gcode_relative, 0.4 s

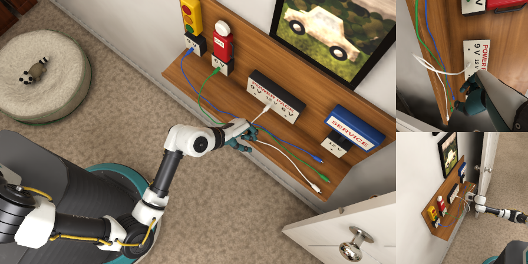R 487 -535 111, 4 -72 -69, 100 6 0, 12, tips 15 27 125, 15 66 125, 6 43 74, -10 40 66, -21 39 59. Base. Camera 188 -605 1105, 24 22 -95, 50 -86 -7

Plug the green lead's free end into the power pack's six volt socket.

G91 G1 X3.6 Y-1.8 Z-2.4 A0.1 B0.1 C0.0 S12.4
M100 (base) 69.9 -54.7 -8.7
